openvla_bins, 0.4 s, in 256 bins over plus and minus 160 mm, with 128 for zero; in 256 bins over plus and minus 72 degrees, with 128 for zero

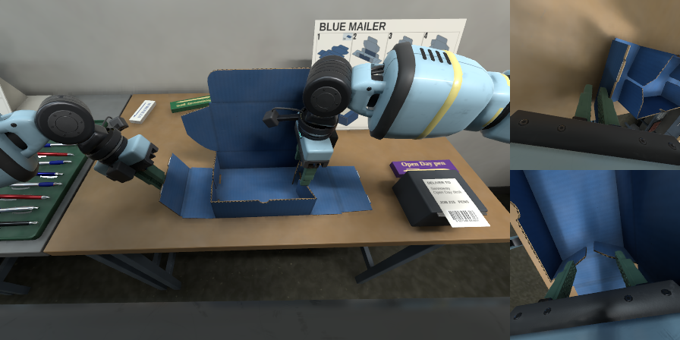R 112 -5 495, -1 59 80, -4 -80 59, 65. L -215 30 494, 44 54 71, 89 -30 -33, 12. Base. Head -1 52. Camera 1318, 0 -61 -79

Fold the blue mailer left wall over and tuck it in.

128 128 128 128 128 128 154 149 115 112 129 135 122 146 128 128 128 128 128
